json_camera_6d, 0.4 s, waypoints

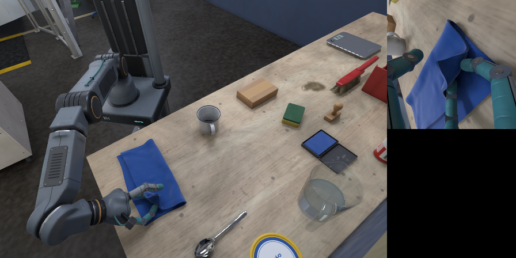R -126 212 655, 72 4 70, -46 78 43, 51, tips 0 -54 147, 21 12 145, -19 12 145. Camera 662, -6 -64 -76
{"arm": {"position": [-0.126, 0.212, 0.655], "rotation": [0.526, 0.627, -0.575, -0.459, 0.778, 0.429], "gripper": 0.051, "thumb": [0.000, -0.054, 0.147], "index": [0.021, 0.012, 0.145], "middle": [-0.019, 0.012, 0.145]}}

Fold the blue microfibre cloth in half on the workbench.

{"arm": {"position": [-0.140, 0.229, 0.646], "rotation": [0.516, 0.564, -0.645, -0.707, 0.705, 0.051], "gripper": 0.051, "thumb": [0.000, -0.054, 0.146], "index": [0.021, 0.012, 0.145], "middle": [-0.019, 0.012, 0.145]}}
